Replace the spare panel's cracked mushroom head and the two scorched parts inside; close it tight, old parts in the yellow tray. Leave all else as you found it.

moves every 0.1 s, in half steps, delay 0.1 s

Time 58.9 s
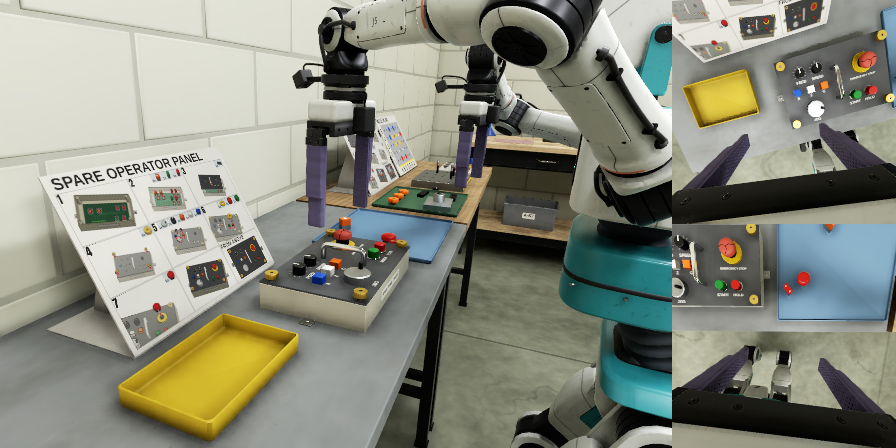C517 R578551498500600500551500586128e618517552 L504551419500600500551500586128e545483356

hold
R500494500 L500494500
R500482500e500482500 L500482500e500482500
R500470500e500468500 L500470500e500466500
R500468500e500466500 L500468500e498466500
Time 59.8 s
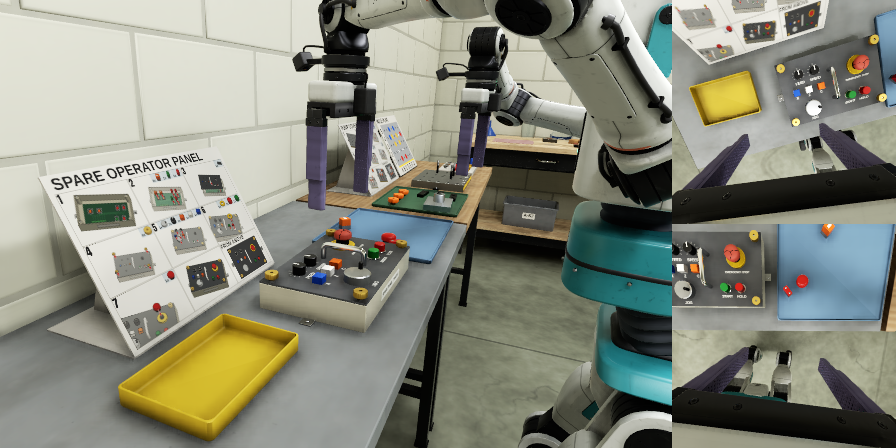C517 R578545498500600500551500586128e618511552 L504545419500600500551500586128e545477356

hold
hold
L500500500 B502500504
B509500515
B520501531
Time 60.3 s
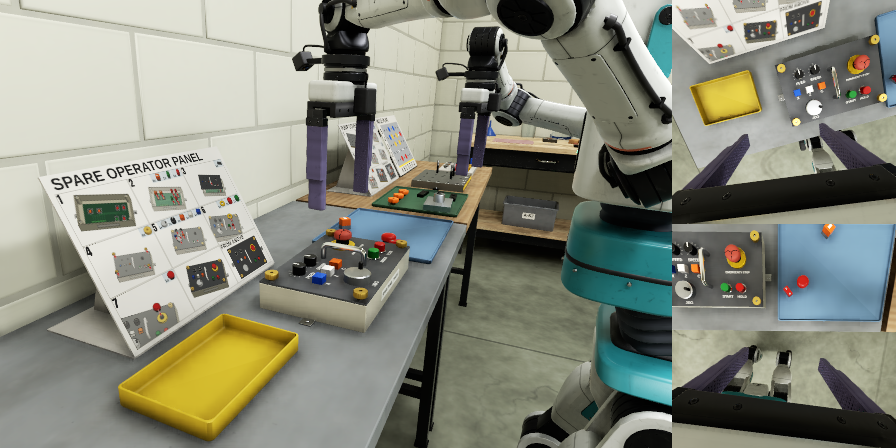C517 R578545498500600500550500587128e618511552 L504544418500600500550500587128e546477356

L496502498 B529501547
R494502500 B536502559
B540502566
L500500498 B542502568
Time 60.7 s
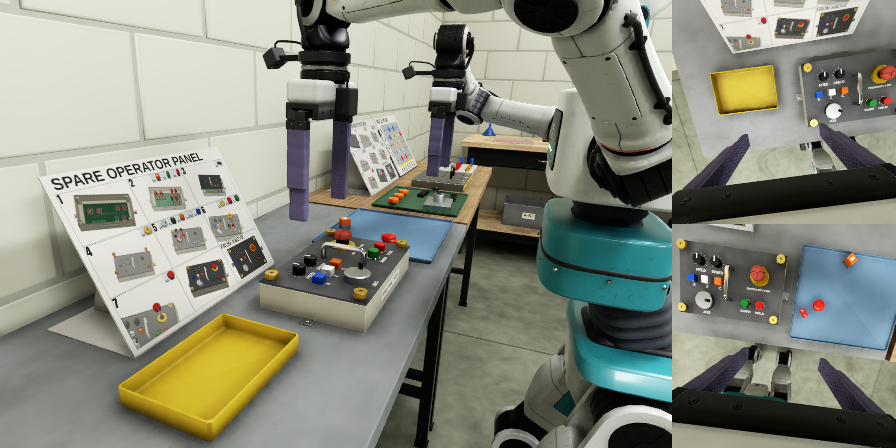C517 R556545493500600500536500593128e592511553 L495544403500600500536500593128e546477349

R498500498 B540502566
B536502559
L502500500 B530502549
B521501536
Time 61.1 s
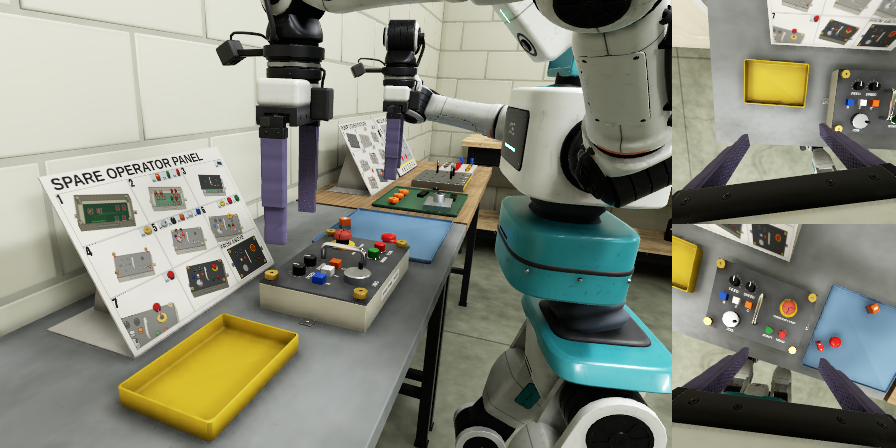C517 R530545482501600500518500598128e553511547 L488545382500600500518500598128e549477338

R504500502 B511501519
L502498502
R504498502 L502498504
hold
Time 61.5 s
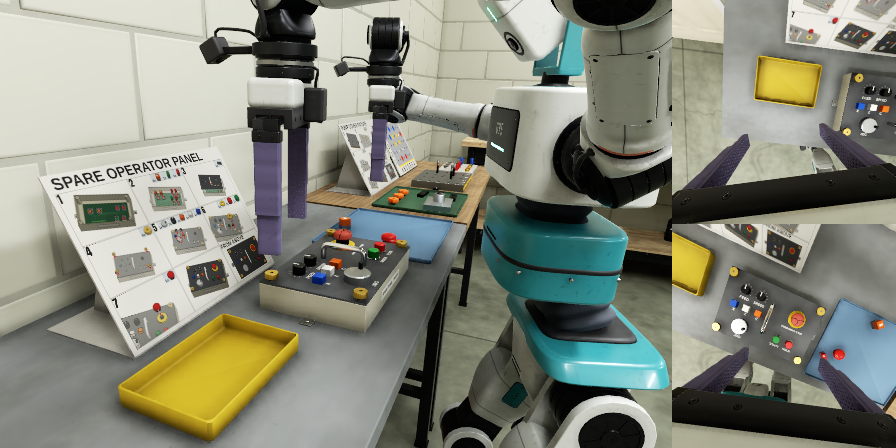C517 R524545478500600500513500599128e540511544 L487545376500600500513500599128e550477335

hold
hold
hold
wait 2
L500498496
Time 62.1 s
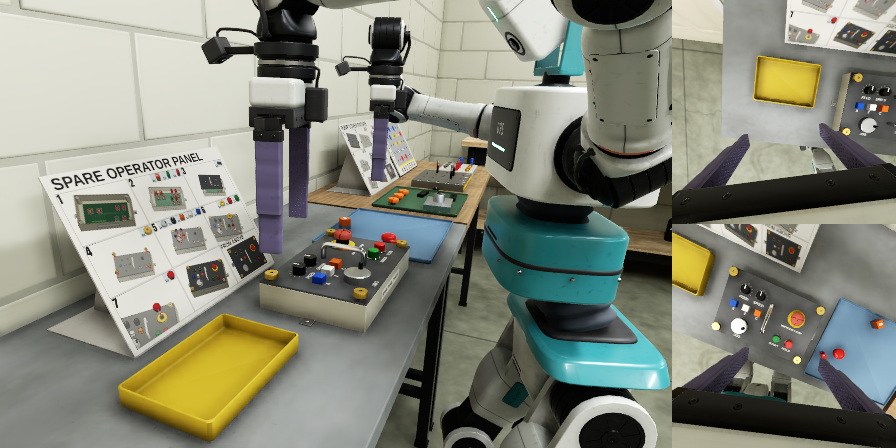C517 R525545478500600500513500599128e540511544 L487545377500600500513500599128e550477335

L500494490500498502500
L501490482500496504500
L501488476502496504500
L501486470502494504500e524496487
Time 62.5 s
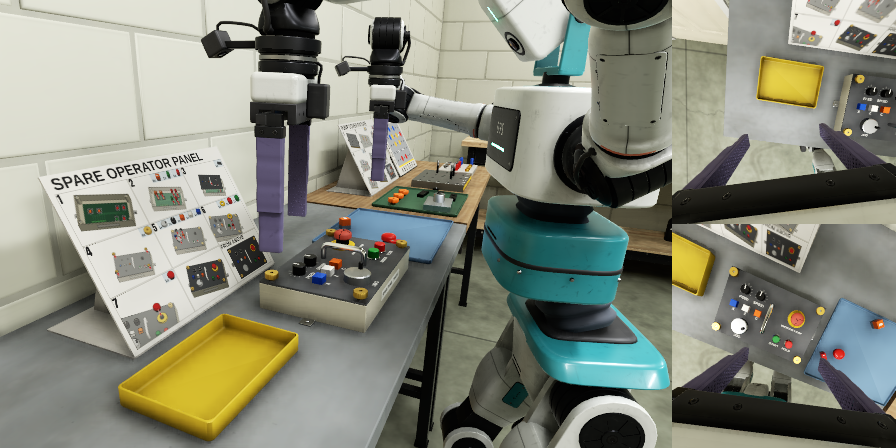C517 R525545478500600500513500599128e540511544 L487543374498600500511500599128e551477334

L503484464502492506500e528494485
L505478460502492508500e533498479
L507478454502492508500e537502477
L509480452504490508500e539506475
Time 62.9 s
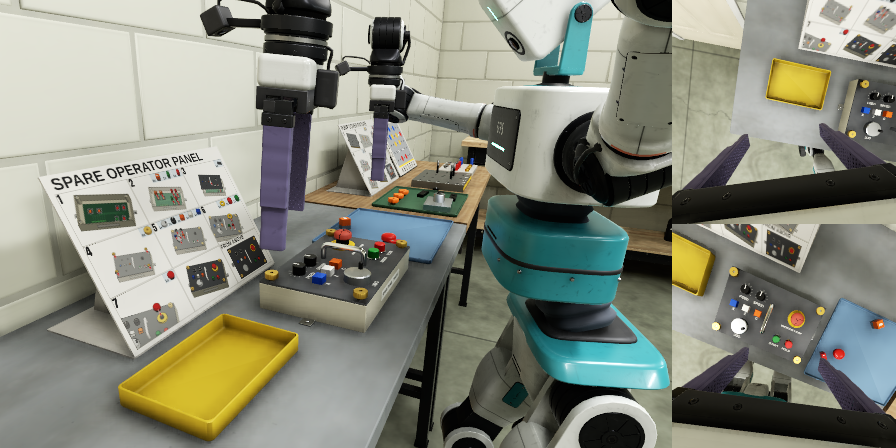C517 R525545478500600500513500599128e540511544 L488539366493600502506498600128e557477329

L511482450504490508500e541512473
L513482450506490508500e543514471
L515484450508490508500e545520469
L515488452508492508500e545524469
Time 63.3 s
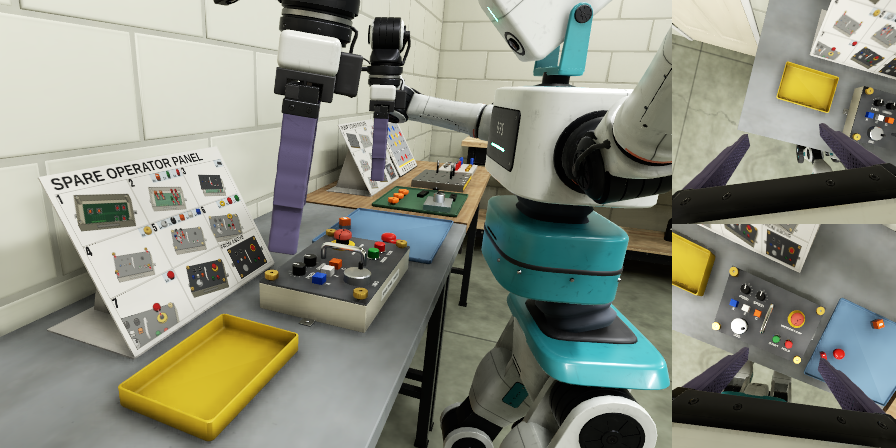C517 R525545478500600500513500599128e540511544 L490535355486599506498494600128e567480323

L517494456510492508500e545530471
L517498462512494508500e543538471
L517502468512496508500e539544471
L515506474514498508500e533548473
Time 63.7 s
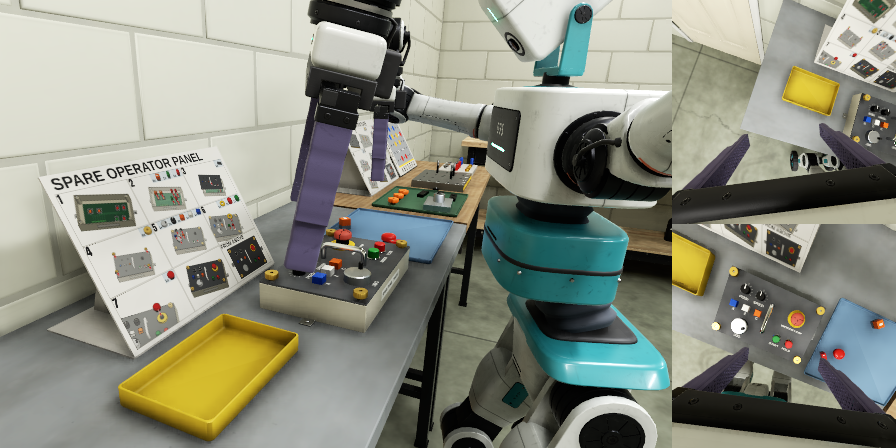C517 R525545478500600500513500599128e540511544 L494534346479597514494485599128e576487316

L510510484514500508500e527554475
L506512496514502508500e519556479
L502512508514504508500e511556482
L499512518516508508500e502556486
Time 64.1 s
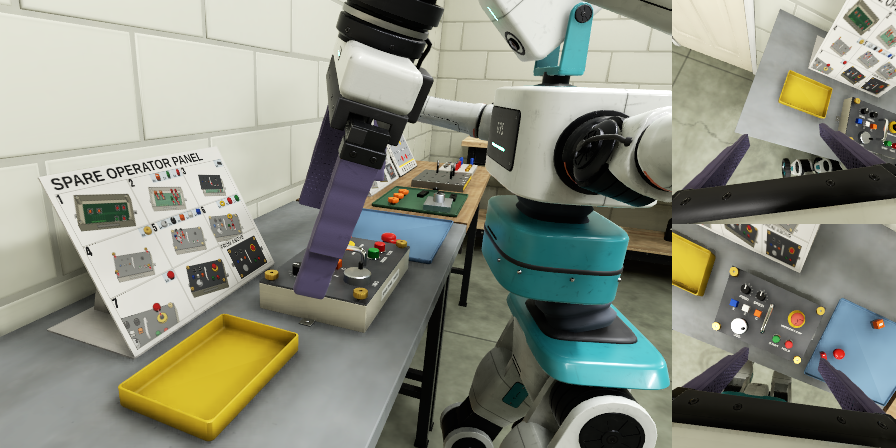C517 R525545478500600500513500599128e540511544 L496536343472593525496473596128e582499310

L495512526514512508500e492556490
L489510536514514510500e480556493
L485506548514516510500e472556495
L476504559512518510500e458558503
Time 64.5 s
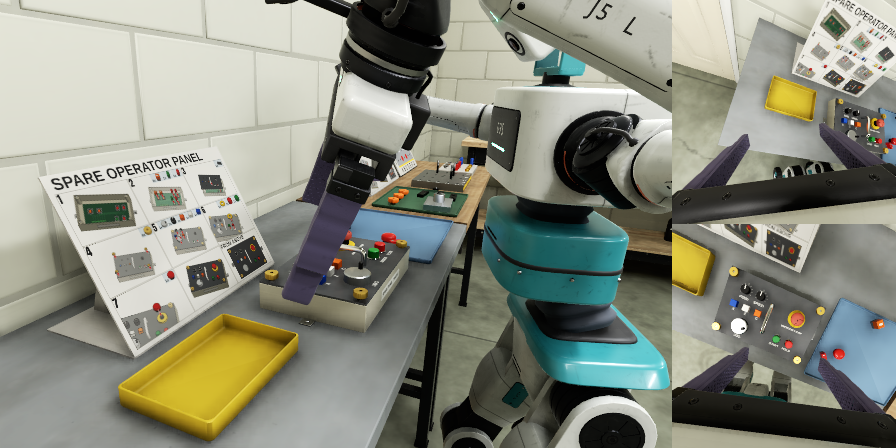C517 R525545478500600500513500599128e540511544 L494538350468587538507463593128e581512308

Re502498500 L466506569512520508500e438560510
L458512581514522504500e423558518
L457516593512524500500e411550529
L467526599508524492500e405536539
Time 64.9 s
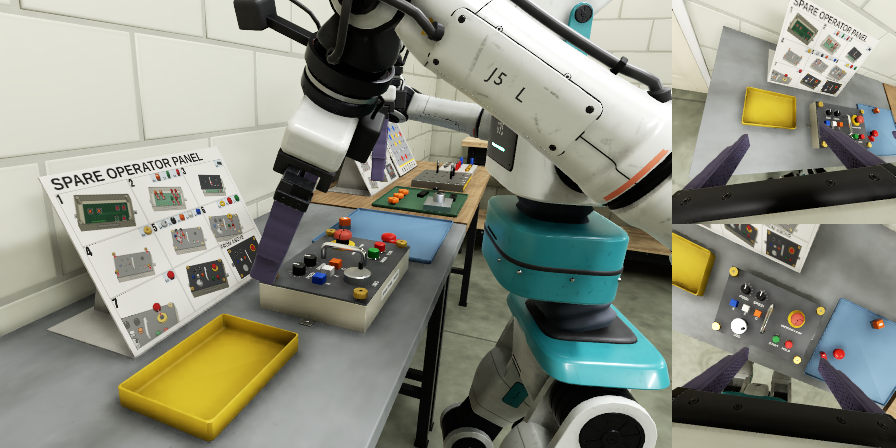C517 R525545478500600500513500599128e540511544 L487540366471581551524455586128e568524310

L477530601502524486500e409524545
L485530602496526486500e408510553
L491526600490526488500e414498558
L497520592486526490500e422488560
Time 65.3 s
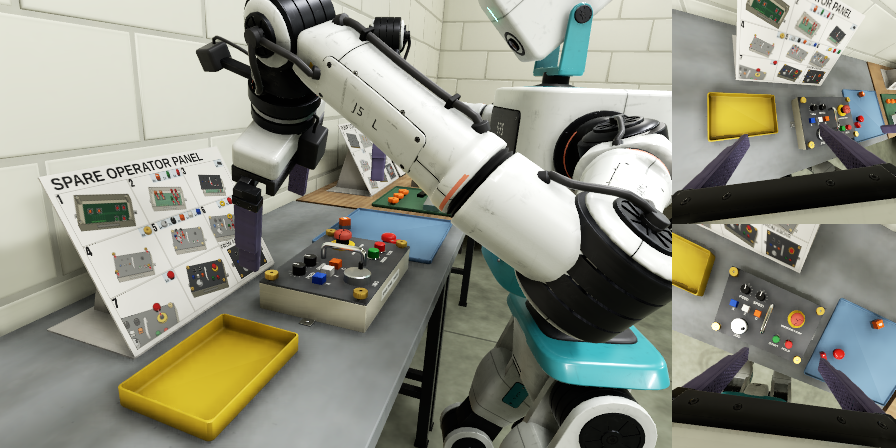C517 R525545478500600500513500599128e540511544 L482546389490583554535452580128e547530320

L502514584482524491500e428478562
L506512574478522493500e436472562
L510510564474520497500e446464558
L510506554472516501500e454462557
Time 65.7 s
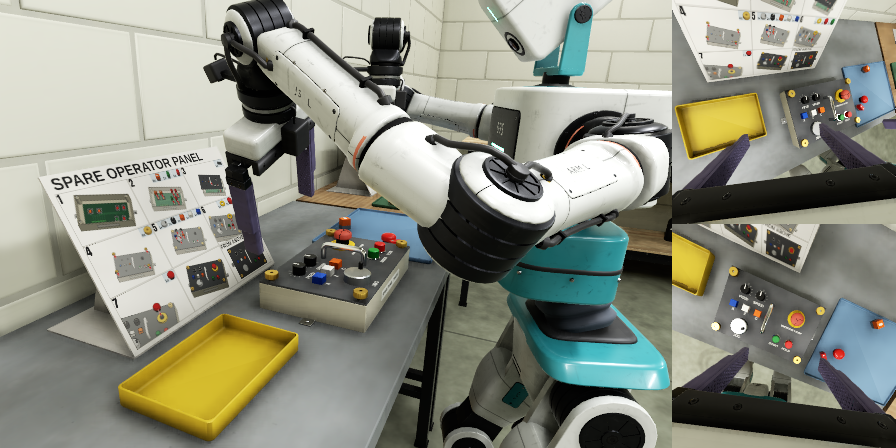C517 R525545478500600500513500599128e540511544 L483550406505591541547462580128e531526334

L511502542470514503500e462462557
L511500532470512505500e471464549
L509500524472510505500e475466547
L507498518476508505500e481468541
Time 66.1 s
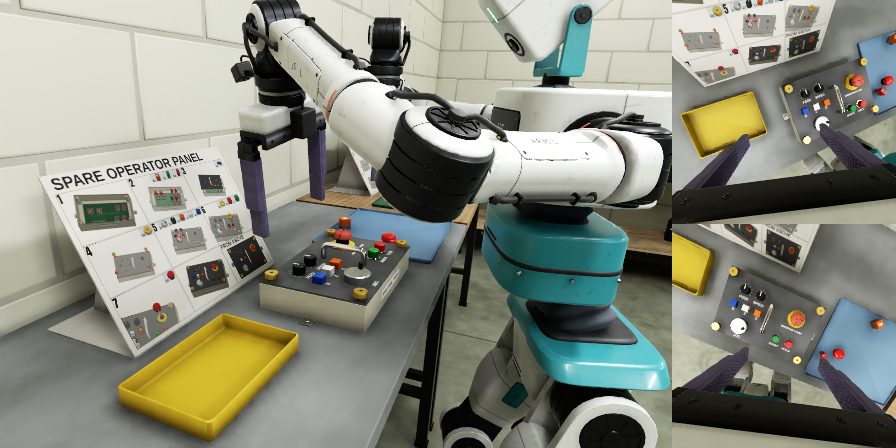C517 R525545478500600500513500599128e540511544 L485550415505598519556482581128e523518347

L506496514480506505500e485472536
L504496508482506505500e489476530
L502496506486504506500
L502498504492502504500
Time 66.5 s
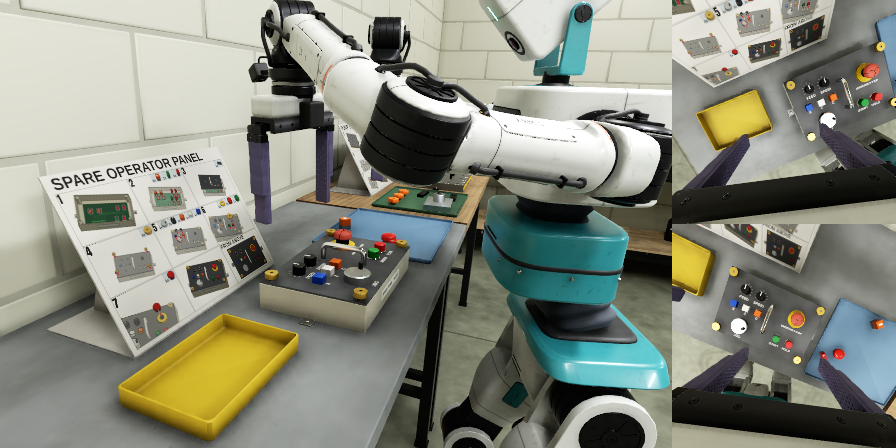C517 R525545478500600500513500599128e540511544 L486549418501600503560497580128e519511354

L500498502496500502500
L500500500
hold
hold
R504510512500500500496e512496516 L504504516500524500496e502480504
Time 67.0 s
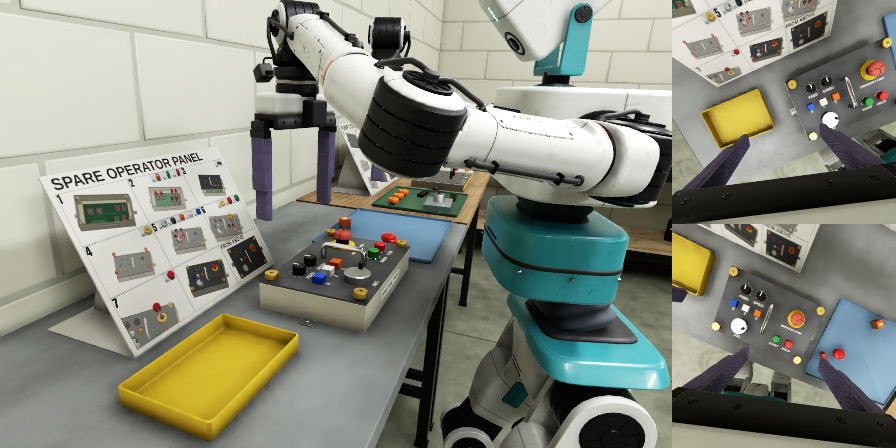C517 R525545478500600500513500599128e540511544 L487549418500600500560500580128e519510357

R507520526500500500488e523492535 L509510534500552500488e504460510
R511526538e533492545 L515512550500576500500e501458520
R513530542500500500480e539494551 L518516561500592500480e493482534
R513534548e546492555 L520520565500600500500e487504542
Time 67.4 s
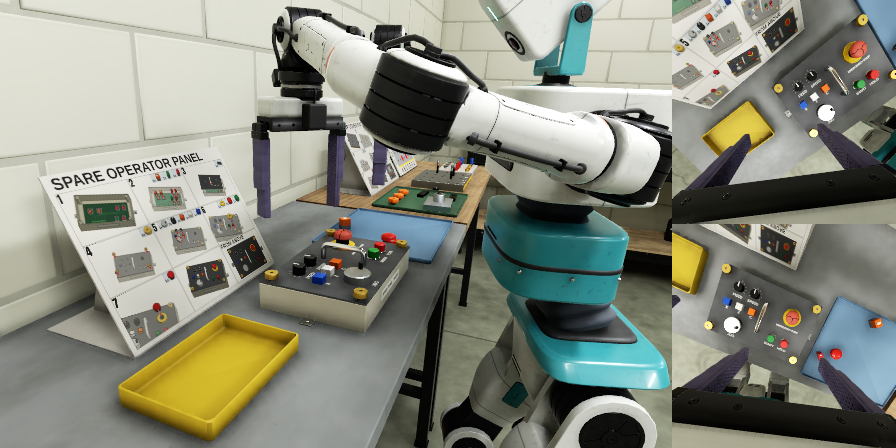C517 R526549483500600500513500599122e545509550 L488551425500600500584500554116e519503359

R514538552500500500491e554488558 L520520567500602500493e485510550
R516540555e560488556 L518520567500602500500
R516540557500500500491e559498550 L518520569502604500492
R514540556 L520518569502604500500
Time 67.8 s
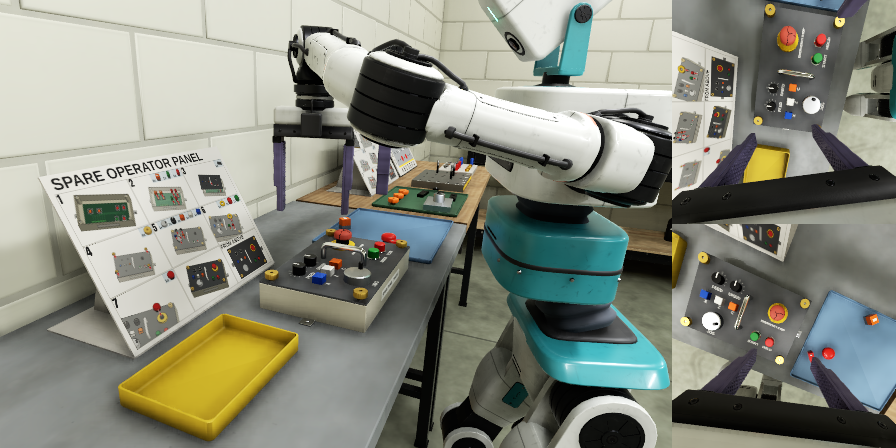C517 R529557494500600500513500599099e556507562 L493555439500600499598500481101e516505370

R516542557500500498492 L520518567500604500492
R516542557 L520520567500604500500
R516540557500500500491 L518520569502602500492e496512558
R516540557 L518520569502602500500e500506556
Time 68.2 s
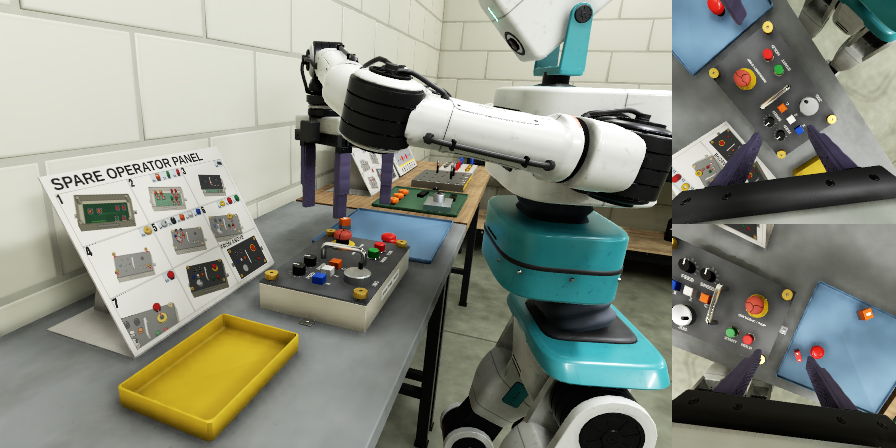C517 R533566507501600500513500599082e568512571 L497560454500600499555499417085e514508383

R516542557502500500491 L520520567500604500492
R514542556 L520520567500604502500
R514540554500500500494 L518520567502604500492
R515540548 L520518567502604500500
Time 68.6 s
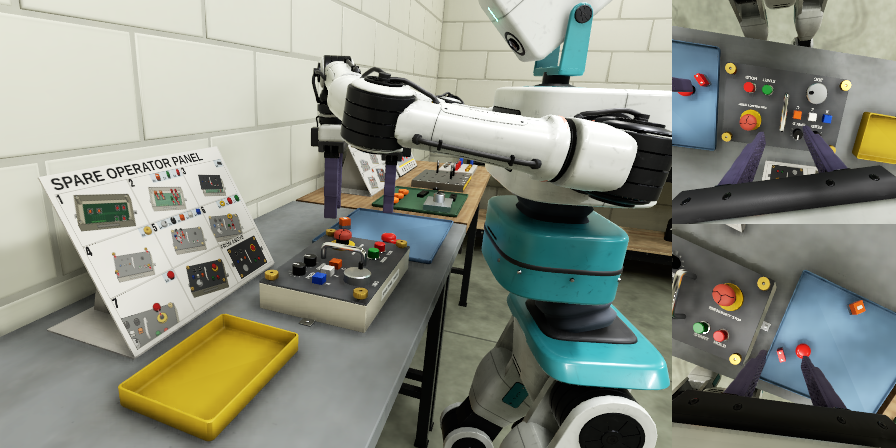C517 R536575519500600500513500599064e582518578 L502564469500600499480499402069e514511397

R513540540500500500496 L520520567502602500494e514504558
R509538532 L518528563502596500500
R505536524 L514534554502584500500
R504532514 L509536536502556500500
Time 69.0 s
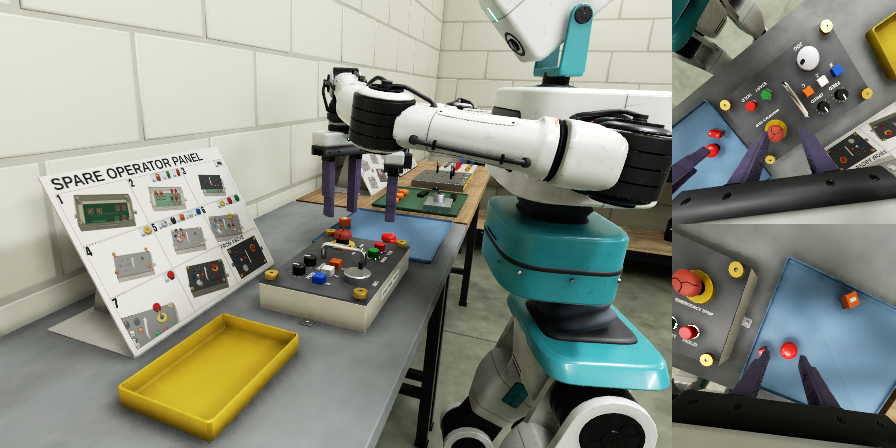C517 R539584528500600499513501599054e593521580 L506569483500600499418500443055e518513410

R502526506 L504534516500528502500
R500514502 L502522506
R500504500 L500508502502502500503
hold
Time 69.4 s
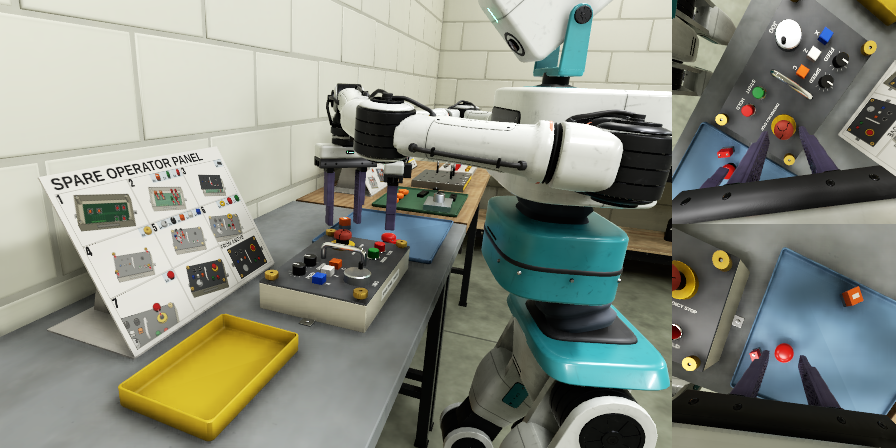C517 R540590530500600499513500599054e595522581 L507576488500600499405500467055e519517415

hold
hold
L500500500500500500496
hold
hold
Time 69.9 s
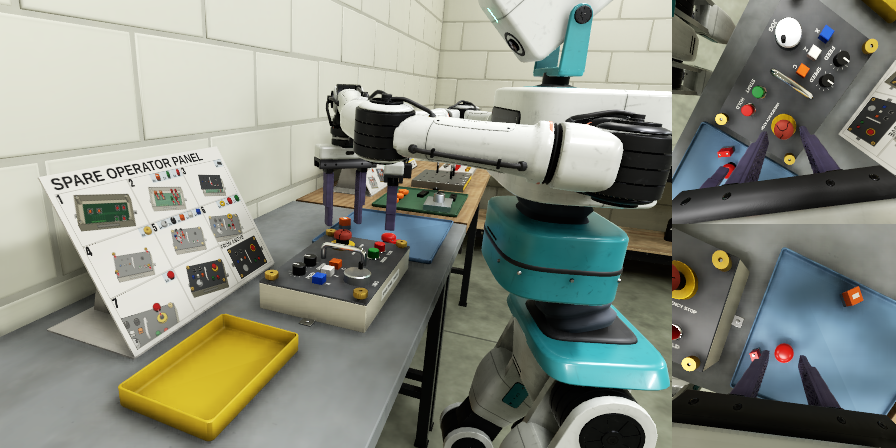C517 R540590530500600500513500599054e595522581 L507576488500600500405500468058e519517414

L500500500500500500506
hold
hold
R498516498 L500514498
R498530498 L500528498
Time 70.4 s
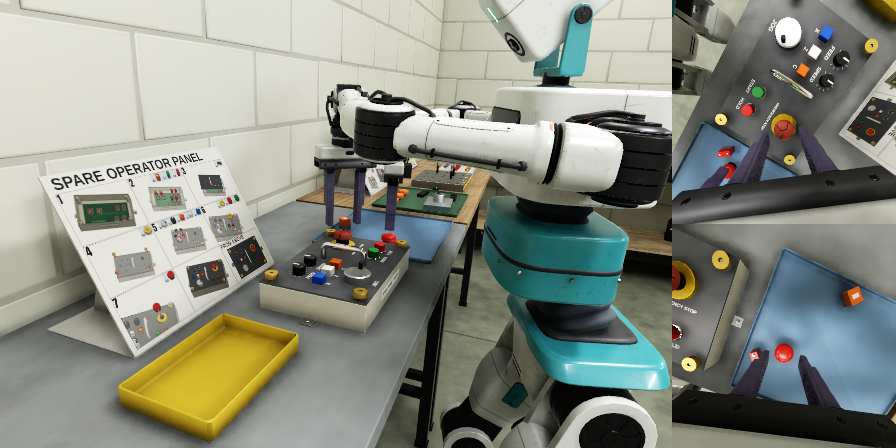C517 R540590530500600500513500599054e595522581 L507576488500600500405500468054e519517414

R500536500 L500532498
R500534500 L500528498
R500530500 L500524498
R500524500 L502522500
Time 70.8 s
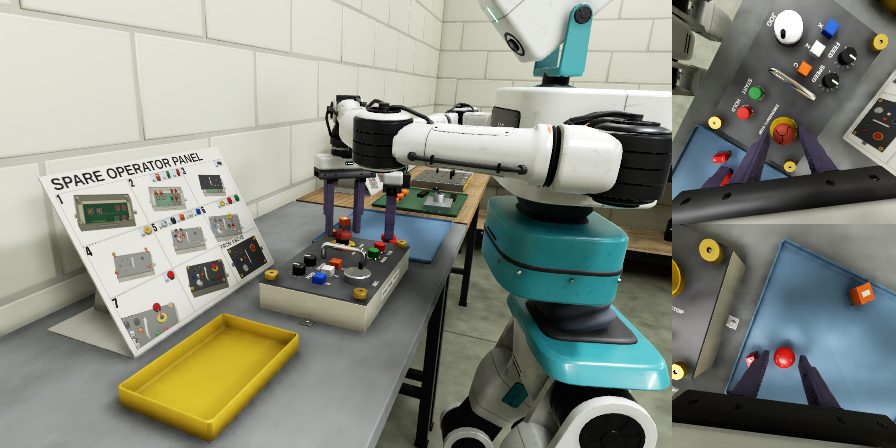C517 R540597530501600500513500599054e595524581 L507582488500600500405500468054e518520413

L502514500
R500504500 L500504500
hold
R500500500500500500460 L500500500500500500460
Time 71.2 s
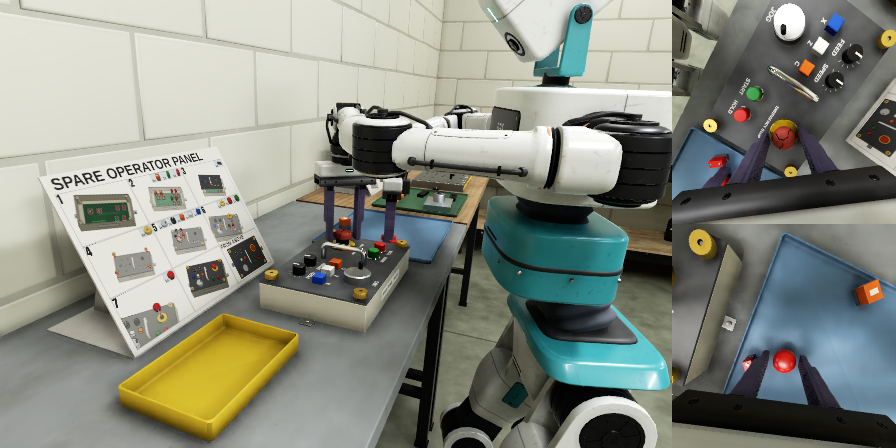C517 R540600530500600500513500599054e594524581 L508585487500600500405500468054e518522413

R500500500500500500460 L500500502500500500460
R500500500500500500460 L500500502500500500460
hold
R500500500500500500462
L500500498500500500462
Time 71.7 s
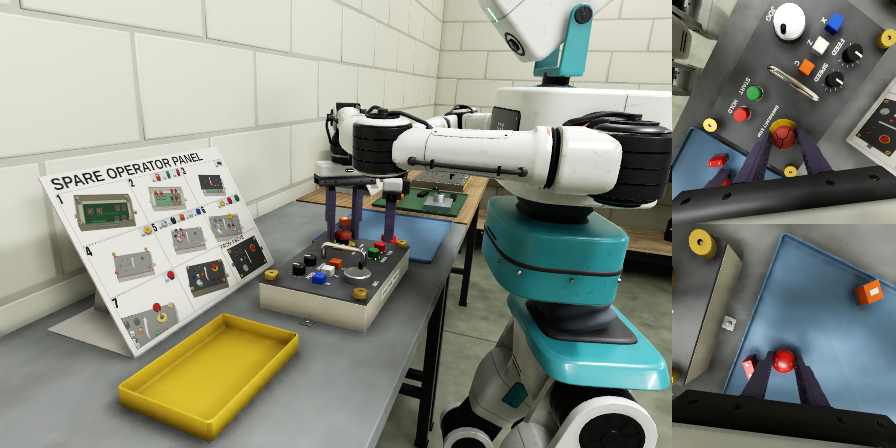C517 R540600530500600500513500599038e594524581 L508585488500600500405500468038e518522413

hold
hold
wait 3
R500476500e500500498 L500500500500454500500e500492500
R502448502500498500500e504484502 L500500500500408500500
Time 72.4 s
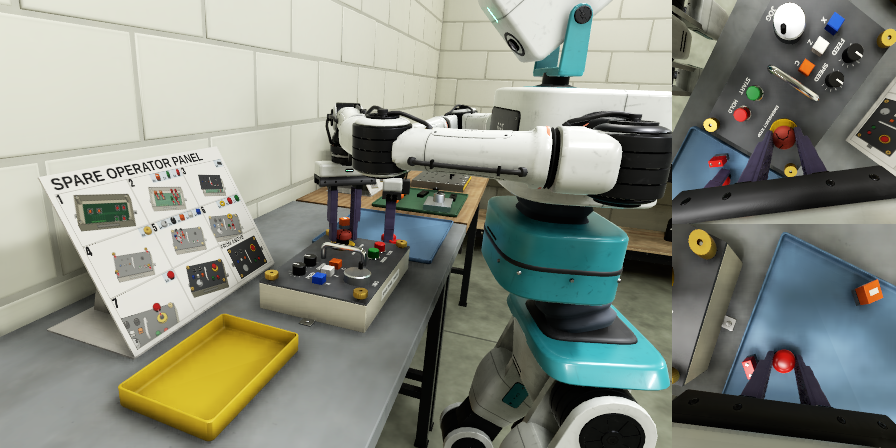C517 R540599530500600500513500599038e594524581 L508585488500600500407500464038e518522413

R508424510500492500500e518476505 L500500498500390500500
R515410520500484500500e530480505 L498500498500390500500
R525412531500474500500e540486501 L498500498500390500500
R529422539502470498500e546490503 L498500498500390500500
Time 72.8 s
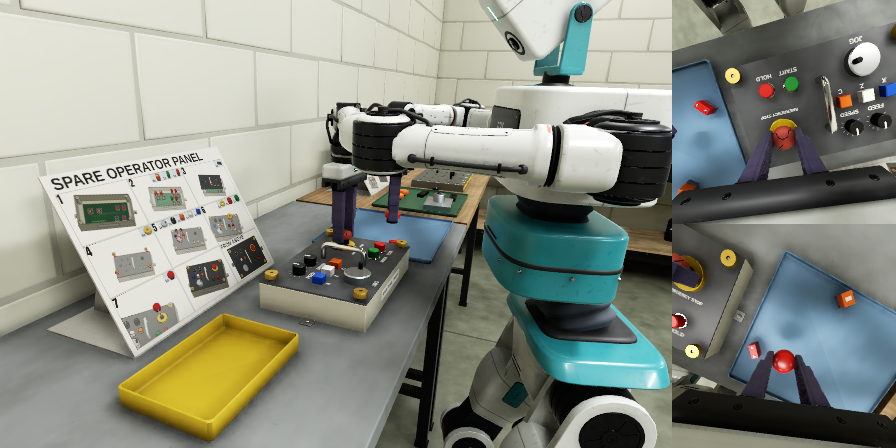C517 R542582533499600499504501600038e599521581 L508585488500600500462500408038e518521413

R525442535502474498500e536492501 L498500498500390500500
R517460523500482498500 L498500498500390500500
R508480510500490498500 L498500498500390500500
R502494504 L498500498500390500500
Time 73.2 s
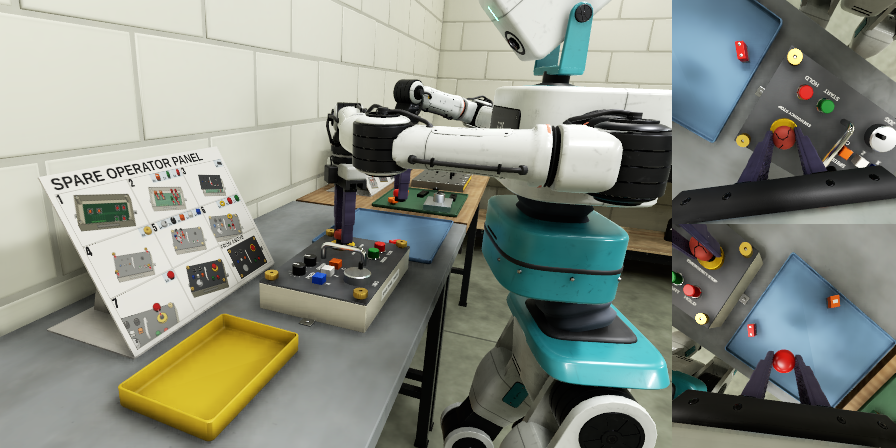C517 R547571539500600500487500599038e607519582 L508585488500600500542500409038e518521413

L498500498500390500500
L498500496500390500500e498496500
L498500496500390500500
L500500496500390500500
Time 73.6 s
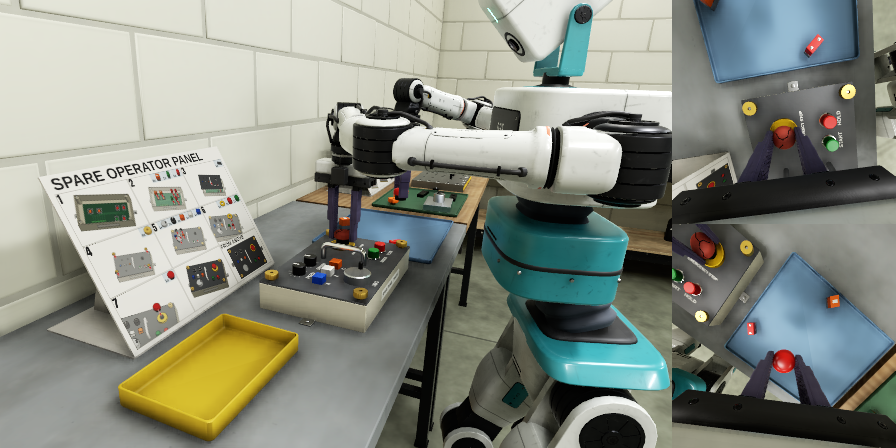C517 R547571539500600500486500599038e607519582 L508585488500600500595500470038e518522413

L500500496500390500500
L500500496500390500500
L500500496500390500500e498498498
Re502494500 L500500496500392500500
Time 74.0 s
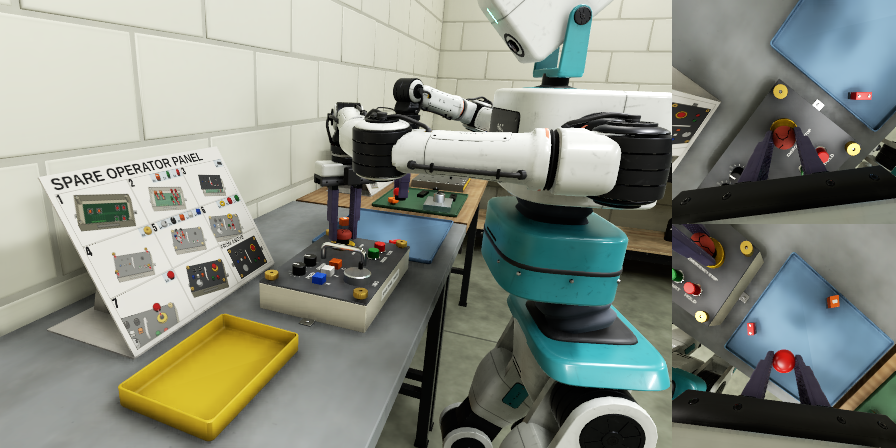C517 R547571539500600500486500599038e607520582 L507585488500600500587500550038e518523414

L500500496500392500500
L500500496500390500500
L500500498500390500500
L500502498500390500500
